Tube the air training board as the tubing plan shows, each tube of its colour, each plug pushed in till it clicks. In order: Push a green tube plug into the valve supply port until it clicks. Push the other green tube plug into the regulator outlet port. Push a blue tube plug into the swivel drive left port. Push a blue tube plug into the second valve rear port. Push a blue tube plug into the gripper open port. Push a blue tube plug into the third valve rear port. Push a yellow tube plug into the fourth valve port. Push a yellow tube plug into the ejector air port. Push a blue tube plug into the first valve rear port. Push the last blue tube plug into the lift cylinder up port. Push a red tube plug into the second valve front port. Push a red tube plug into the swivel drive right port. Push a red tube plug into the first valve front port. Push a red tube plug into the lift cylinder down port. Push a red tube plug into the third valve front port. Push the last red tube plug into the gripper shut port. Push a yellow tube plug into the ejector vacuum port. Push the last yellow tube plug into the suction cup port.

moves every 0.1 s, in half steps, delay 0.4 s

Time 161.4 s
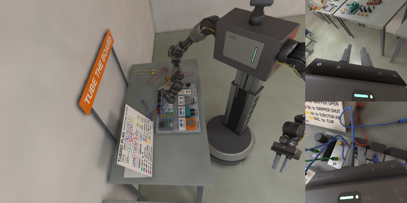C550 R462787467439574471456500590012e499731559 L603750323450545426453558566028e696737402

hold
R503496502502500497500
R503490502
R503488502
R503492500
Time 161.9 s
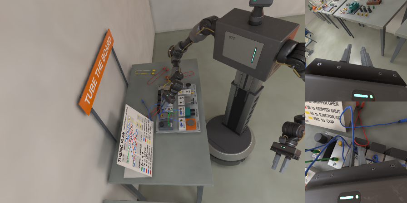C550 R461787467440575471457500590012e499731559 L602750323450545426453558566028e696737401

hold
hold
hold
hold
hold
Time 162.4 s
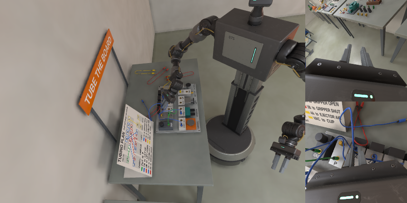C550 R462786467441576472457500590012e500732559 L602750323450545426453558566028e696737401

R502502497499500502500
R502504497498500506500
R500508500498500509500
R498510503
R498512503
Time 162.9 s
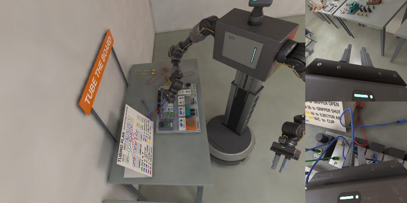C550 R462786467441576472457500590012e500732559 L602750323450545426453559566028e696737401

R500512500
R503514500
R503518500
R503524500
R502528501
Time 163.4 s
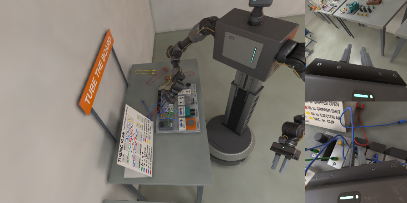C550 R462787467438573471457499590012e497730558 L602750323450545426453558566028e696737401

R498526499
R500520500
R502522501
R500522500
R499522502e500500497
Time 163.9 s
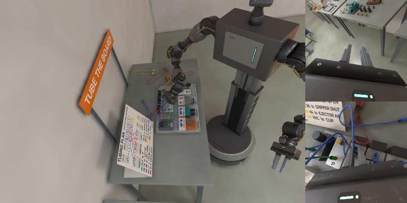C550 R462790467437572471457499590012e498730557 L602750323450545426453558566028e696737401

hold
R497502500501500498500
R500502500
hold
hold
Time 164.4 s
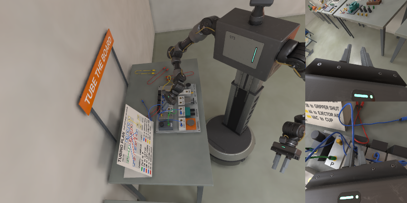C550 R462791467437571470457499590012e497730556 L603750323450545426453558566028e696737402

hold
hold
R502502501501498498524
hold
hold
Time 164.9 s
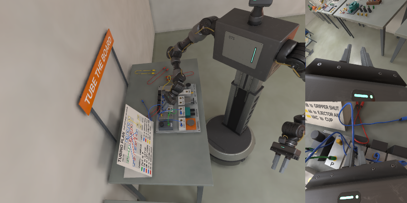C550 R462791467437572471457499590012e497730557 L602750323450545426453558566028e696737401

hold
hold
hold
R503494502
R512476507501500498500
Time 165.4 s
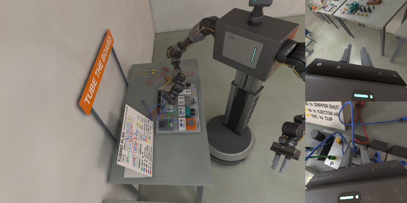C550 R462791467438573471456499590032e497730557 L602750323450545426453558566028e696737401

R523452512504498498500
R535430514510492500500
R542410517521480506500
R545394524539460514500e433426502
R527398530553448523500e442430504
R490430537562446527500e473460510
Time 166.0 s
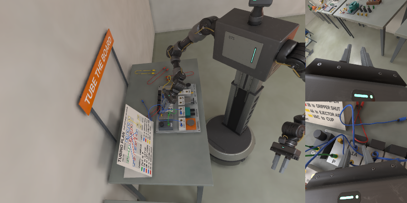C550 R465785469439574471455498589036e496727560 L602750323450545426453558566028e696737402

R459464542567450528500
R432492547575452527500
R415508546587452528500
R404522545599452522500e507518488
R399526544600456513500e513530480
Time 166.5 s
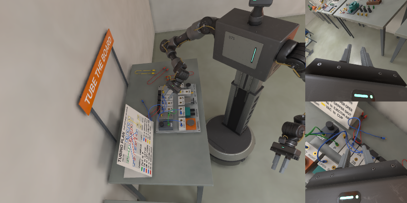C550 R470764476437574478431459560036e486715562 L602750323450545426453558566028e696737401

R401530545602464501500e515542466
R400532550602474491500e508540446
R401534548594488481500e501538426
R402534544582504471500
R410534537564514468500
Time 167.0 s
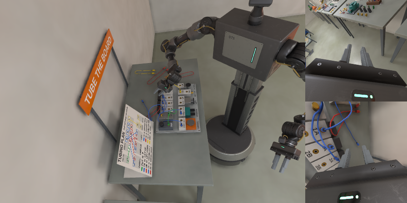C550 R449767487429570508430430483036e489720559 L602750323450545426453558566028e696737401

R419538534548522466500
R433546529534524468500
R454554521520522473500
R473558510513516480500
R488558503506512485500
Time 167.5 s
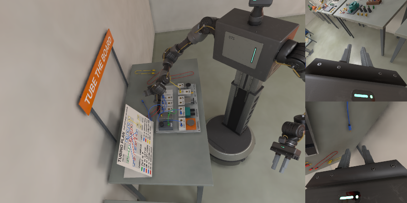C550 R425776499444564553420474446036e488728537 L602750323450545426453558566028e696737401

R498552499503508492500
R501544498501506496500
R501530498
hold
R501504498
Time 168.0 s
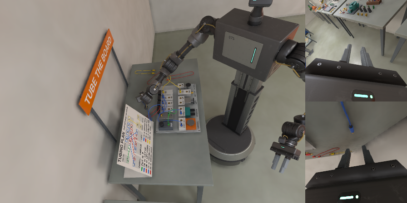C550 R417788503465564569410498456036e487728518 L602750323450545426453559566028e696737401

hold
hold
R499522502500500500493
R497542500
R498548499
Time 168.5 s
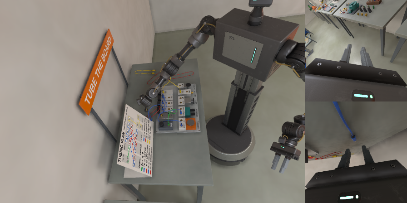C550 R417794503468564570409500459036e488728511 L602750323450545426453558566028e696737401

R500536497499502502500
R501522498
hold
hold
hold
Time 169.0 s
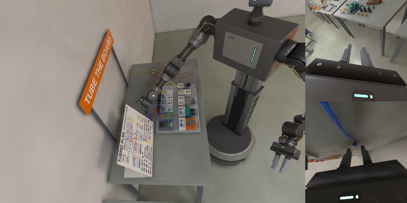C550 R417802503469564570409501459029e489726501 L602750323450545426453558566028e696737401

hold
hold
hold
R499500502500500500471
hold
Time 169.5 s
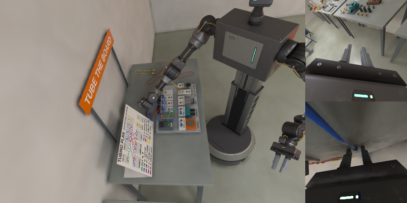C550 R417803503469564570409500460029e489725498 L602750323450545426453558566028e696737401

hold
hold
hold
hold
hold
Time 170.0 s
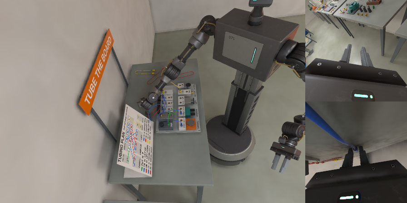C550 R417803503469564570409500460013e489725499 L602750323450545426453558566028e696737401

hold
R500488500
R497472500500498503500
R498454503502498511500
R500442507500498520500
R502428504497496530500
R506420499494494538500
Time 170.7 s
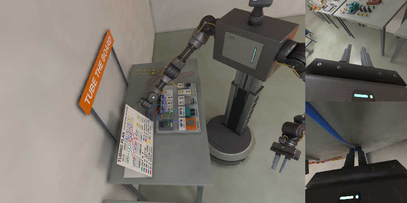C550 R416801502468564570409499459012e489727504 L602750323450545426453558566028e696737401

R517420488486492542500
R531424478476488539500
R548432466462484537500
R561436456450482533500
R574444448437484527500
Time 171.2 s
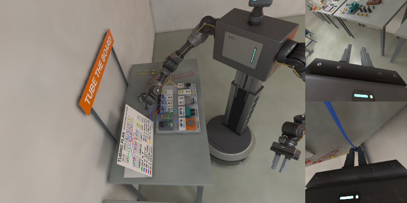C550 R418783502449556566414474456012e486727527 L602750323450545426453559566028e696737401

R582446444424486525500e482448574
R590450440410496517500e483448562
R598450436397506510500e480444550
R605462444397520497500
R610470453401530488500
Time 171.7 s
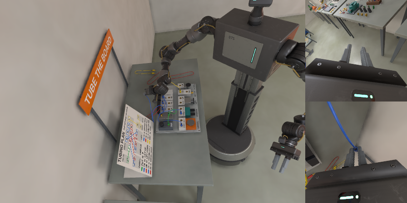C550 R433768491427561531432434467012e482718549 L602750323450545426453558566028e696737401

R612482464408538479500
R614492475414544471500
R616502485419550464500
R622512494426556462500e502506494
R626524505433562459500e505518486
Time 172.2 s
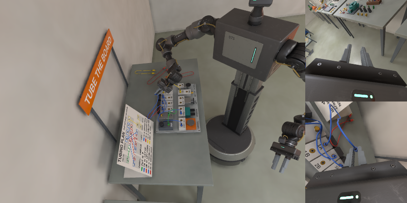C550 R459759478428568489434436539012e478707556 L602750323450545426453558566028e696737401

R624542521448562463500e515536484
R610558537464556471500e522546484
R578574549482544487500e522544481
R544582551493532500500
R522584544501522506500
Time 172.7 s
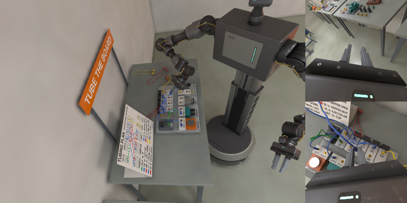C550 R488763478441577477456493590012e480710555 L602750323450545426453558566028e696737401

R510574533504512508500
R503556522504506505500
R499536514503502502500
R500518507
hold
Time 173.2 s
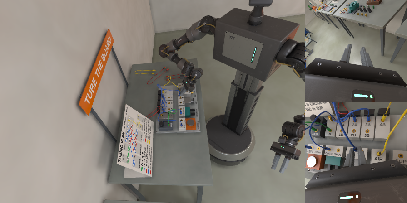C550 R500780488438577485480502598012e483717551 L602750323450545426453558566028e696737402

hold
hold
hold
R500502500
R499506502
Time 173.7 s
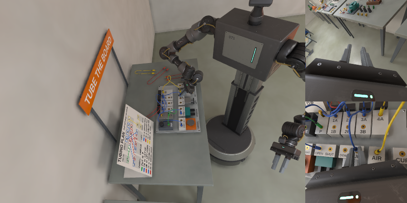C550 R500786490436576488481500598012e484720548 L602750323450545426453558566028e696737402

R499510502
R498510499
R498510499
R499510502
R499512502
R499514502
R499516502
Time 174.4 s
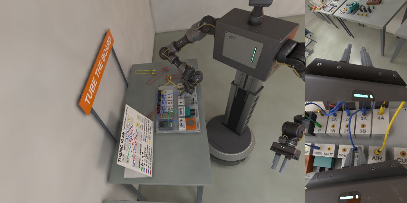C550 R500788490436576488481500598012e484720547 L602750323450545426453558566028e696737402

R499516502
R499518502
R499522502
R499520502
R497500500500500500500
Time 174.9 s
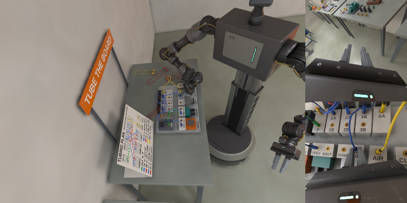C550 R500790490436576487481500598012e484720546 L602750323450545426453558566028e696737402

R499500502501500496500
hold
R499500502500500500500
hold
hold
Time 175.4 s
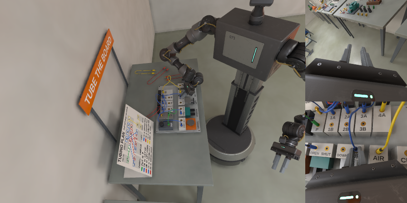C550 R500791490435575488481500598012e484721544 L602750323450545426453558566028e696737402

R499502502
R499504502501500498500
R499508502
R499512502
R500516503
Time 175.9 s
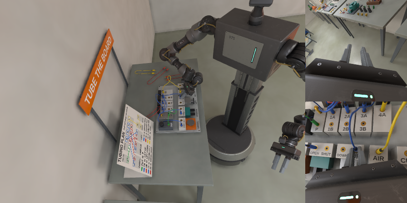C550 R500791490436576488481500598012e484721545 L602750323450545426453558566028e696737402

R499518502
R499522502
R499522502501500496500
hold
hold
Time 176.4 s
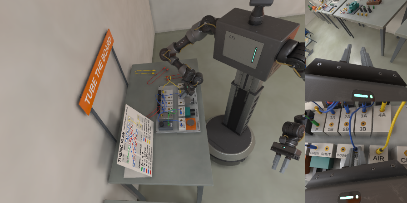C550 R500791490435575488481500598012e484721544 L602750323450545426453558566028e696737402

R500516503502498494516
R500510503
hold
hold
R498500496500500497500
R496496495
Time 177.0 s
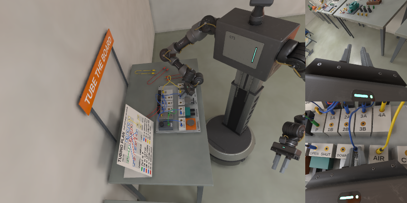C550 R500792491435575488481500598017e484721544 L602750323450545426453558566028e696737402

R495482496501496498500
R494464498502488497500
R491432498508464496500
R482404494515440496500
R458396483530418507500e457394558
